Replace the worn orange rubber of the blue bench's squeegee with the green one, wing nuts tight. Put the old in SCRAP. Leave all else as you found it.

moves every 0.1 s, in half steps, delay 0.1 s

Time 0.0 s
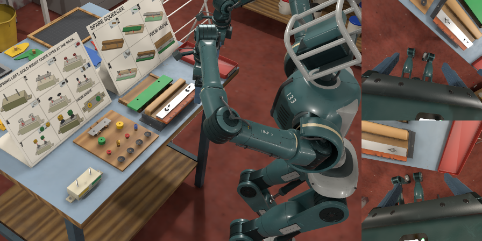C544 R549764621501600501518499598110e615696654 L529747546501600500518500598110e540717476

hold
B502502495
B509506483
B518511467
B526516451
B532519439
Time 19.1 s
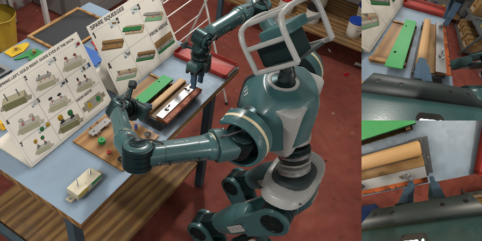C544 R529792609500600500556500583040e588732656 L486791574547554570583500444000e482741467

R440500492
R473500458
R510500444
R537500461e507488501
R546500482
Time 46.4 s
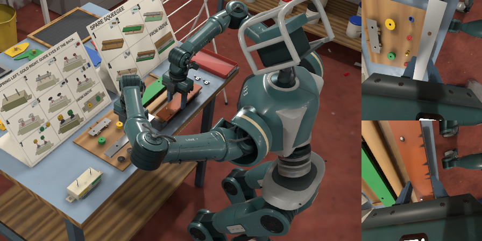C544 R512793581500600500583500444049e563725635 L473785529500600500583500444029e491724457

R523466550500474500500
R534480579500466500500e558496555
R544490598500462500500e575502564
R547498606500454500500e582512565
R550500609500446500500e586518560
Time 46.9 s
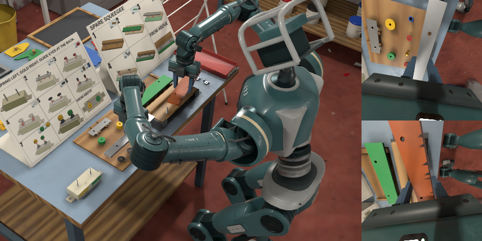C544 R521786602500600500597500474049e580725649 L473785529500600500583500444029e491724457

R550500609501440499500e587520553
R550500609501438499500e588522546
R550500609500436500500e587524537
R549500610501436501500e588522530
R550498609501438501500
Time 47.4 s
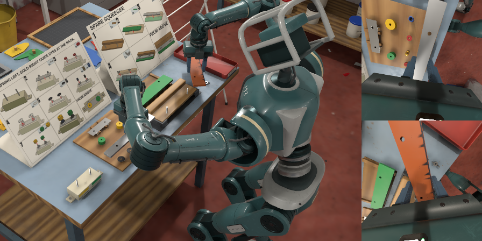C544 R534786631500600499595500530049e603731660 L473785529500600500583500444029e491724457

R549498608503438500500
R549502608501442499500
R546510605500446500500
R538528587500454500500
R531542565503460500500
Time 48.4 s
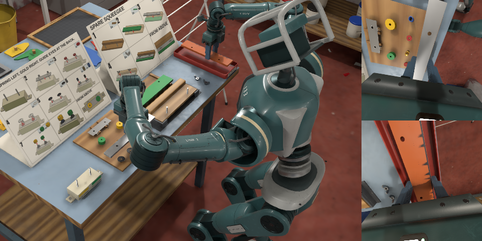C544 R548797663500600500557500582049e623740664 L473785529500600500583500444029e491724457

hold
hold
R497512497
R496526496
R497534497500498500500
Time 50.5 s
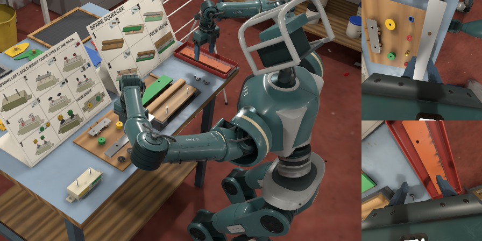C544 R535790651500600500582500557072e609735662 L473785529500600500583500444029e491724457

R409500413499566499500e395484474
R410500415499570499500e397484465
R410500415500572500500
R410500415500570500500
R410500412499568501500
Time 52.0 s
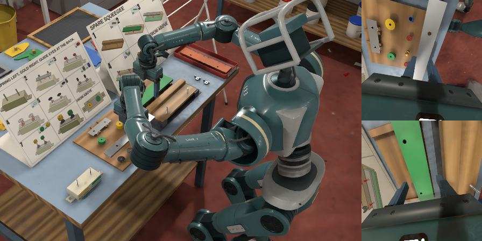C544 R483798601500600500582500443072e553737626 L473785529500600500583500444029e491724457

R499500501
hold
R500500500
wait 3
R499510499
R499520499
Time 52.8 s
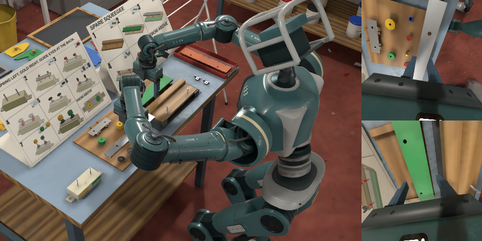C544 R483799601500600500582500443072e553737626 L473785529500600500583500444029e491724457

R499526499
R500522500
R500514500
R500506500
hold
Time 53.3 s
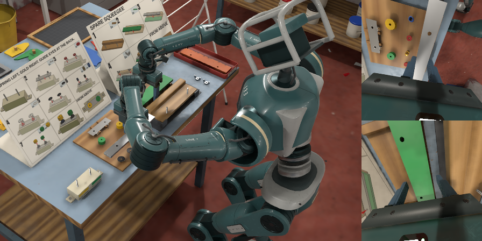C544 R483803601500600500582500443072e553739625 L473785529500600500583500444029e491724457

R500500500500498500460
R500500500500498500460
R501500499500500500460
R501500499500500500460
R500500500500500500460
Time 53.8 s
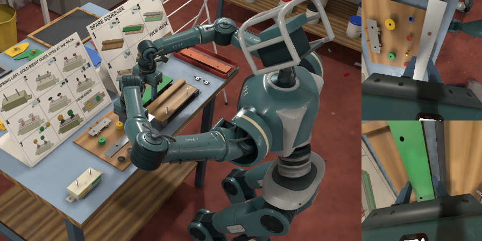C544 R483803601500600500583500444050e553740625 L473785529500600500583500444029e491724457

R500500500500500500490
R500500500500500500490
R500500500500500500490
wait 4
R500488500
R500472500
R505448497
R516432491
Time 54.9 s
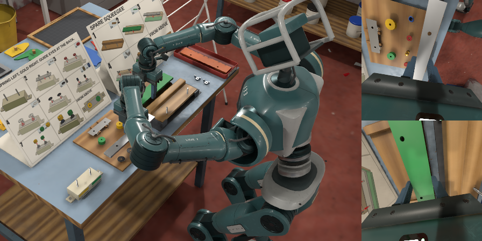C544 R483798600500600500583500444049e553737626 L473785529500600500583500444029e491724457

R540436474e524450518
R563454457
R582474444
R590490438
R584502441
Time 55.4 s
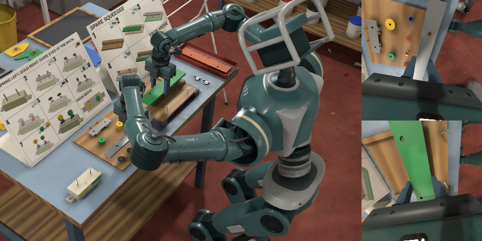C544 R500788589499600500583501444049e561726633 L473785529500600500583500444029e491724457

R572510449500502497500
R550514464
R529514480
R512510492500500500500
hold
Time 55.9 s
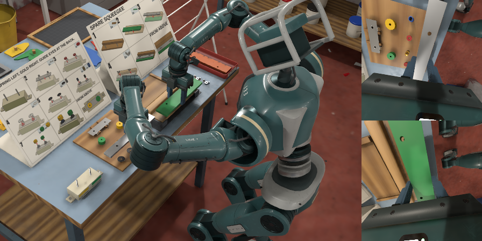C544 R511791581500600500582500443049e563725635 L473785529500600500583500444029e491724457

hold
R500500500
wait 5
R500500500
R500502500
R500504500
R500504500
R500506500
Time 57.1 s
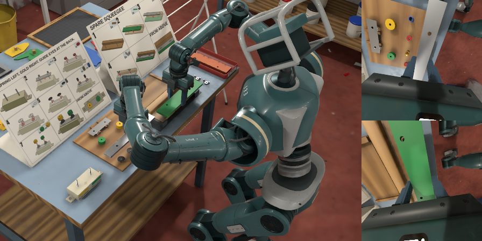C544 R511791581500600500582500443049e563726635 L473785529500600500583500444029e491724457

R500510500
hold
hold
hold
R501510501
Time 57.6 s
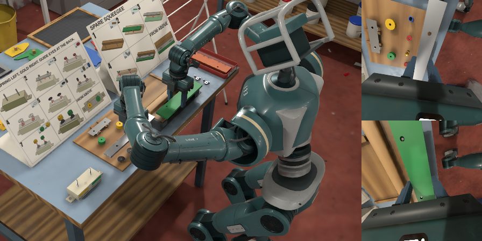C544 R511793581500600500582500443049e563727635 L473785529500600500583500444029e491724457

R501520501
R500526500
R500526500
R500520500
R500512500500500500515
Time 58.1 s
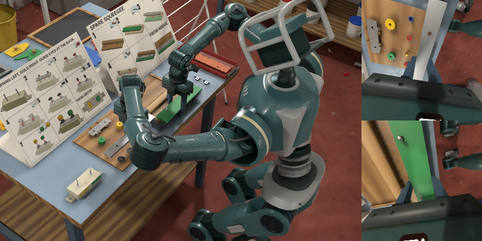C544 R512799581500600500582500443049e562729635 L473785529500600500583500444029e491724457

R500504500500500500513
hold
hold
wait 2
R500488500
R501472501500498500472 L501500501
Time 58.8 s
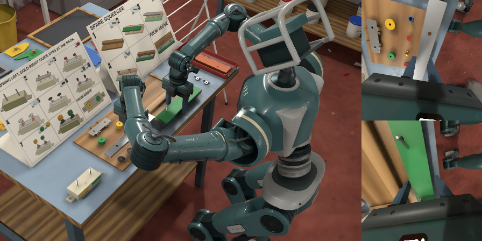C544 R512799581500600500582500443062e562729635 L473785529500600500583500444029e491724457

R503452508500484500500 L508498509
R510442519500466500500 L517498523
R520450547500446500500e539480532 L531498546
R531468573500430500500 L543500565
R536486586500424500500 L556500582
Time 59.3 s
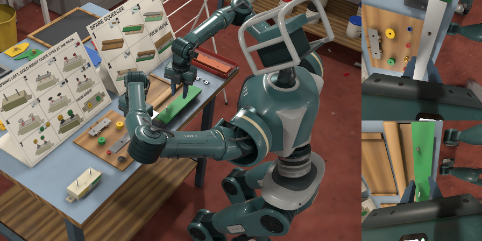C544 R515787590500600500597500476034e570725642 L479785538500600500583500444029e488721465

R536496589500424500500 L565500593
R535500584500424500500 L567500597e490468598
R534500582500424500500 L567498597501500499500e497470602
R536500583500424500500 L567498597e505476603
R538502587501424499500 L566500594e510482603
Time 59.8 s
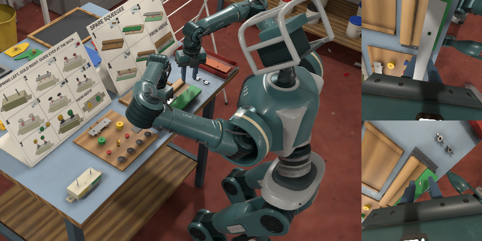C544 R525786613500600500589501545034e587731655 L496785563500600499583500444029e487713491

R536510591501424499500 L565500595
R538524590500428500500 L564500594
R531548573500452500500e558526522 L557506583
R520562550501476501500 L546512565
R507556522 L525518538
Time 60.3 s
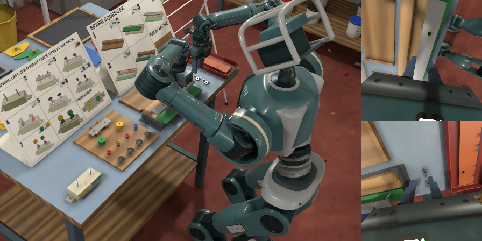C544 R533795633500600500557501582034e603737662 L511786586500600499583500444029e492712516

R502538507 L509520516
R500518500 L502512504
hold
hold
hold
R500500500 L500500500
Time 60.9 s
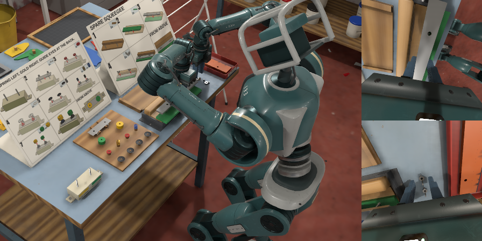C544 R533800634500600500556500583034e603740662 L513789588500600500583500444029e492713519

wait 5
L497500500
L497502500
L500506500
L500508500
L500510500
hold
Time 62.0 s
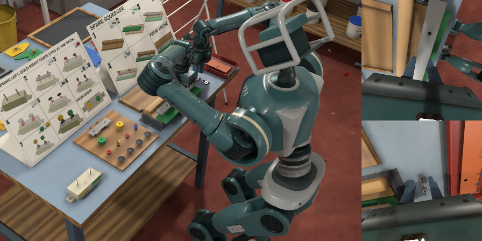C544 R534800634500600500556500583034e603740662 L512790588500600500583500444029e492714520

hold
hold
R500512500 L500510500
R500524500 L500522500
R501530501 L500522500
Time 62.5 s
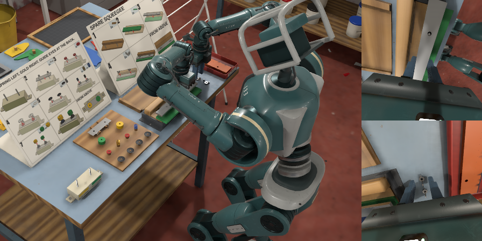C544 R534803634500600500556500583034e603741662 L512793588500600500583500444029e492716520

R501526501 L500514500
R500516500
hold
hold
R500500500500500500466 L501502499500500500514
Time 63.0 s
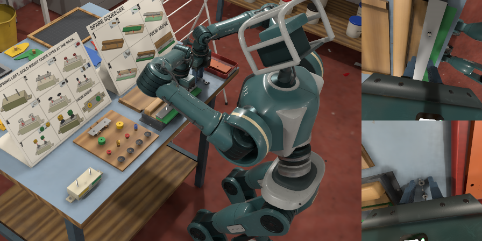C544 R534807634500600500556500583034e603742662 L512795588500600500583500444029e491716521

hold
hold
hold
hold
hold
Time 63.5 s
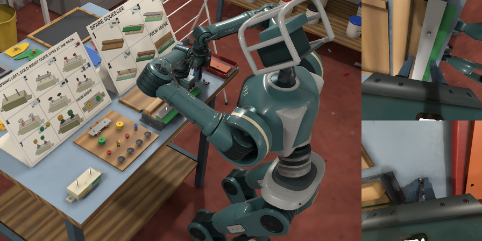C544 R534807634500600500556500583014e603742662 L512796588500600500583500444043e491716521

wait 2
R500484500 L499486501
R500466500 L497470500504500498460
R498438493 L490456496519500488460
R496420483 L480452490535500475460
R485418457 L456464480550500464467
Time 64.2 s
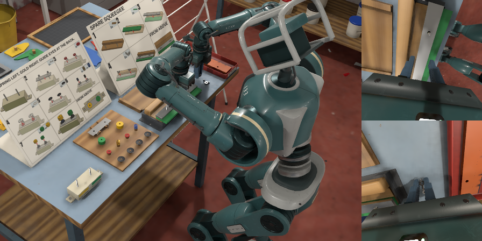C544 R533797633499600500556500583014e603738662 L511789588506599509583500444028e487716509

R476436431e449460479 L439482470558500458500
R466464406e432466471 L431492463564502455500
R463488392e417480464 L430496462563500457500
R466506397e421490462 L428502460557500460500
R471514415 L430510462549500466500
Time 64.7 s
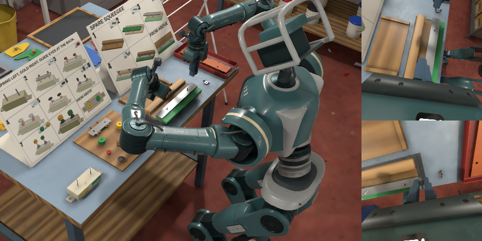C544 R526786611500600501556500583014e585731654 L495785579539572558583499444000e481743471

R483520450 L450524472530500481500
R492522479 L475536486511500494500
R498516496 L493532496503500500500
L497522500
L500510500
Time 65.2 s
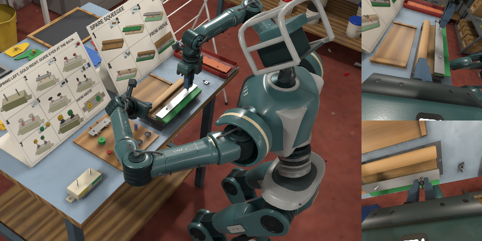C544 R522790602500600500556500583014e579732651 L486791574547554570583500444000e483752465

hold
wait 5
R499502501
R499504501
R499504501
R499506501
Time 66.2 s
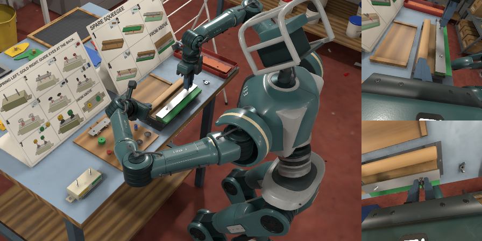C544 R522791602500600500556500583014e579732651 L486791574547554570583500444000e483752465

R500510500
R500512500
hold
hold
hold
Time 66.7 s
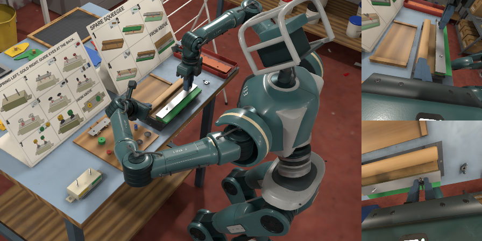C544 R522793602499600500556500583014e579733651 L486791574547554570583500444000e483752465

R500506500
R500510500501508499500
R500508500501546499500
R500502500500586500500
R500502500500606500500
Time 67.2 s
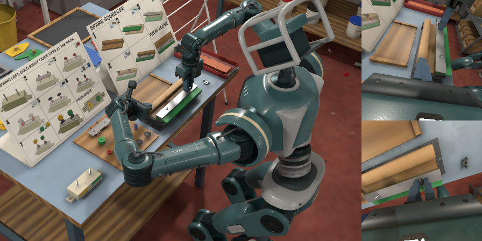C544 R522794602500600500580500561014e579733651 L486791574547554570583501444000e483752465

R500502500499604499526e500488497
R500502500499566499500
R500500500500524500500
hold
R499498501500500500500
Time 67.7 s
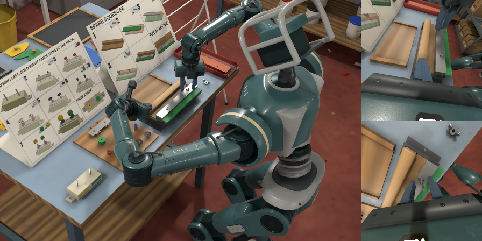C544 R522794602500600500599500515040e579732651 L486791574547554570583501444000e483752465

R499500501
R500498503
R507490519500494500500
R518482537500490500500
R535488539500486500500
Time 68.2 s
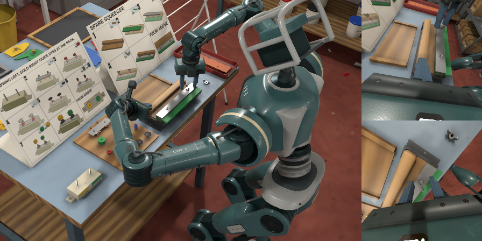C544 R524792606500600500598500519040e583731653 L486791574547554570583500444000e483752465

R545496524500482500500
R546500487500480500500
R534502450500480500500
R501502439501480499500e462490480
R467502452501480499500e449488470
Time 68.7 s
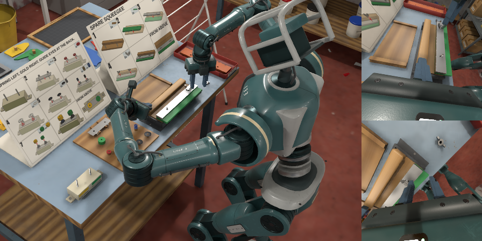C544 R532792601500600500594500535040e585731654 L486791574547554570583501444000e483752465

R446500497499480499500
R445500537497480500500
R470500564499480501500
R502502566500480503500
R537502533500480500500
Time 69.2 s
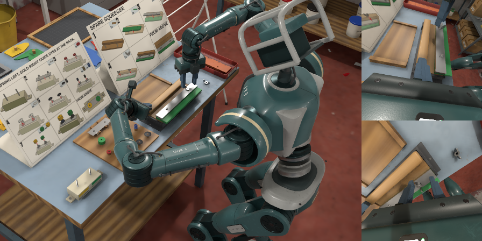C544 R524792609500600500585500552040e584733654 L486791574547554570583500444000e483752465

R555502495501482499500
R544500459501482499500
R516500442500480500500
R476500455500478500500
R445500483500480500500
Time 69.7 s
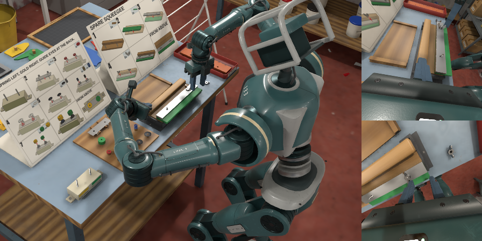C544 R530792602500600501575500567039e584732654 L486791574547554570583501444000e483752465

R439500523500480500500e477500487
R454500555499480501500
R491502561499482501500
R531502544500482500500
R554502505503480500500
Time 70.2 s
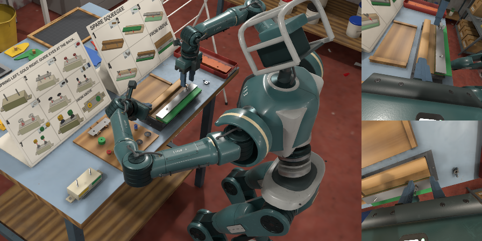C544 R524792612500600500561500579040e586734655 L486791574547554570583500444000e483752465

R555502471501480499500
R525500448501480499500
R486500450500480500500
R449500476499480499500
R430502510499480499500e460500478
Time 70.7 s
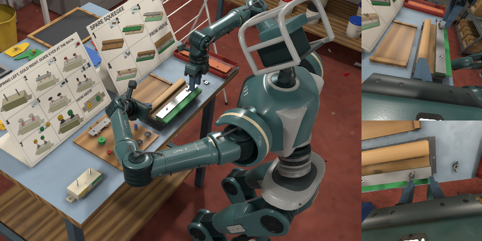C544 R524792604501600500544499590040e582734653 L486791574547554570583501444000e483752465

R447500541499480501500
R478500558500482503500
R524502545500482500500
R555502519500482500500
R558502482500480500500
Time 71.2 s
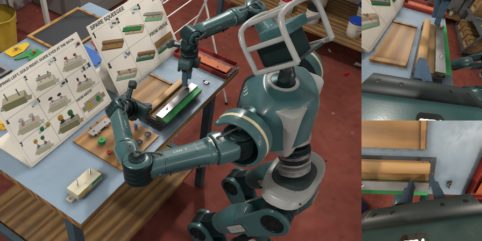C544 R526792612500600499528501596040e586735655 L486791574547554570583500444000e483752465

R539500457501480499500
R492500452501480499500
R451500465500480500500
R440500492499482499500
R447500517499484501500
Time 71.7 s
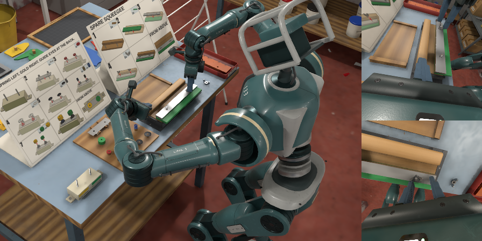C544 R521792605501600500511500599040e580735652 L486791574547554570583500444000e483752465

R467502519499490501500
R488502508
hold
hold
R516504482
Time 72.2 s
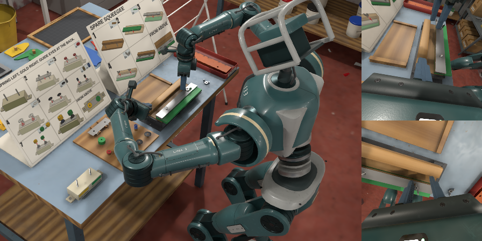C544 R518793607500600500508500600040e578736651 L486791574547554570583500444000e483752465

R529508467500500500490e504492501
R524510473
R508510491
R500508500
hold
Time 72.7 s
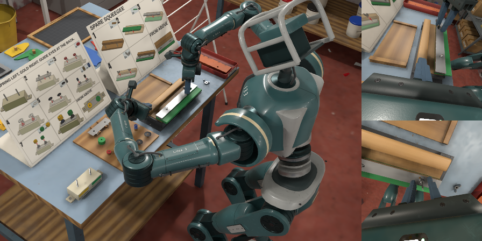C544 R522795602500600500508500600030e579735651 L486791574547554570583500444000e483752465

hold
R500500500500500500470
hold
hold
hold
hold
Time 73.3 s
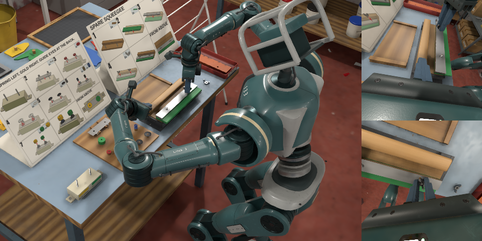C544 R522795602500600500507500600014e579736651 L486791574547554570583500444000e483752465

hold
R499500501500520500500
R499500501500556500500
R499500501500582500500
R499500501500592500500
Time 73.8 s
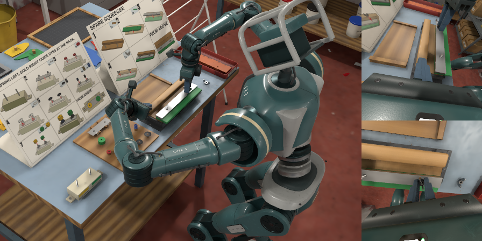C544 R522795602500600500540500592014e579735651 L486791574547554570583500444000e483752465

R499500501500594500500
R499500501500592500500
R499500501500594500500e500486497
R500500500500592500500
R500500500500592500500
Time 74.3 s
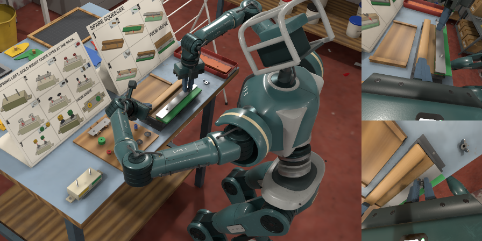C544 R522795602500600500595500531013e579733651 L486791574547554570583500444000e483752465

R500500500499592499500
R500500500499572499500
R500500500500538500500
hold
hold
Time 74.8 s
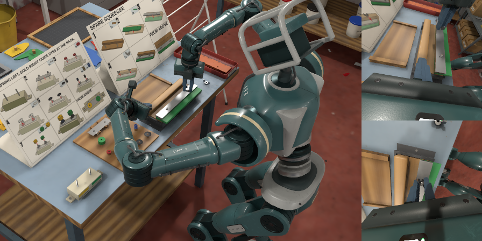C544 R522795602500600500599500483013e579732651 L486791574547554570583500444000e483752465

R499500501500504500521
hold
hold
hold
hold
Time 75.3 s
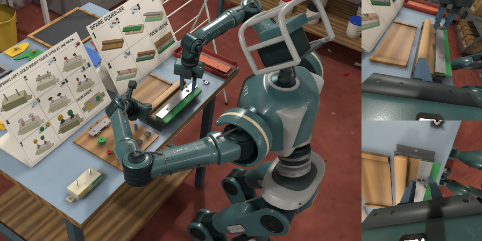C544 R522795602500600500598500481034e579732651 L486791574547554570583500444000e483752465

hold
R500498500
R500486500
R501474501500496500500
R508466509500474500500e516480503
R517466520500450500500
R531476541500432500500
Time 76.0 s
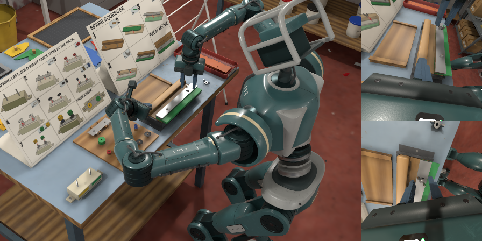C544 R524788604500600500600500499034e582729652 L486791574547554570583500444000e483752465

R544486556500424500500
R549496562500424500500
R549500562500424500500
R547510558500422500500e567516524
R544520556500424500500
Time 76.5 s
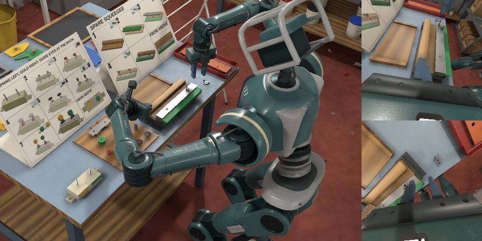C544 R536787620500600500577501564034e600733660 L486791574547554570583500444000e483752465

R538544547501446499500
R528562538501472499500
R515558522501488499500
R506542508
R501522501
